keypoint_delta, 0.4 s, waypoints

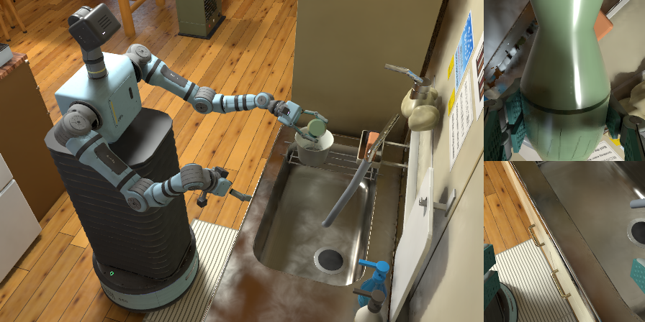R -42 1064 969, 50 73 48, 69 0 -72, 120. L 253 1037 1219, 82 16 -55, 50 -68 54, 65. Camera 2054, -1 70 72, 100 2 0

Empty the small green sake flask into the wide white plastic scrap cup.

R500500500 L514492518504522516509473499
